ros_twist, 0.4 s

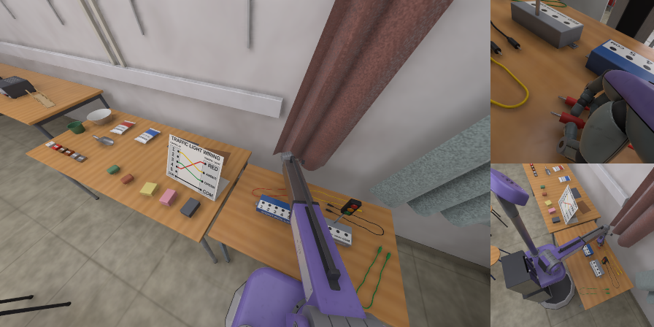R 690 115 14, 11 -36 -92, -95 -30 0, 0, tips 18 35 104, 19 59 104, 7 34 78, -8 30 70, -18 31 63. Base. Head 23 49. Camera 29 203 926, 61 26 -75, 39 -92 0

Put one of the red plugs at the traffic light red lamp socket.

twist: {linear: {x: -0.002, y: 0.001, z: 0.055}, angular: {x: 0.03, y: -0.08, z: -0.06}}
gripper: {position: 0.000}
thumb: {thumb_x: 0.000, thumb_y: 0.000, thumb_z: 0.000}
index: {index_x: 0.000, index_y: 0.000, index_z: 0.000}
middle: {middle_x: 0.000, middle_y: 0.000, middle_z: 0.000}
ring: {ring_x: 0.000, ring_y: 0.000, ring_z: 0.000}
little: {little_x: 0.000, little_y: 0.000, little_z: 0.000}
cmd_vel: {linear: {x: 0.000, y: 0.000}, angular: {z: 0.000}}
head: {pan: 0.00, tilt: 0.00}
